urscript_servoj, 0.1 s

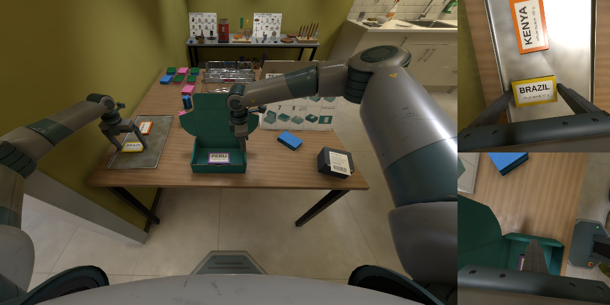R joints 99 16 -113 95 -85 77 -14, 598 -67 872, 0 -15 -99, -100 -1 0, 0. L joints 69 53 -74 68 78 -84 17, 674 512 800, 0 0 -100, 5 -100 0, 124. Torso joints 682. Base. Head 0 50. Camera 130 3 1403, 64 0 -77, 0 -100 0
servoj([1.7197, 0.2811, -1.9736, 1.6596, -1.4920, 1.3410, -0.2402]) # right
rq_move(255) # right
servoj([1.1966, 0.9168, -1.2867, 1.1842, 1.3683, -1.4639, 0.2964]) # left
rq_move(7) # left
set_torso([0.682])
set_base([0.000, 0.000, 0.0000])
set_head([-0.0014, 0.8732])

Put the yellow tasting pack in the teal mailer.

servoj([1.7042, 0.2834, -1.9828, 1.6563, -1.5051, 1.3270, -0.2422]) # right
servoj([1.1992, 0.9099, -1.2870, 1.1780, 1.3673, -1.4669, 0.2969]) # left
set_torso([0.681])
